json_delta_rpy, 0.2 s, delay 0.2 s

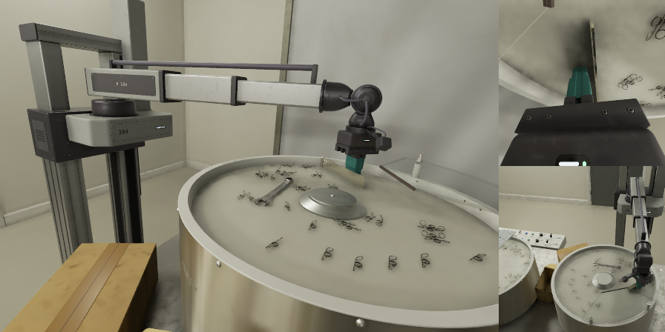R 868 123 269, 0 0 -100, -67 -75 0, 0. Camera 947 -577 463, -47 83 -29, 86 50 5

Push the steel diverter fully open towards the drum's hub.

{"arm": {"position": {"x": -3.2, "y": -3.2, "z": 0.2}}}
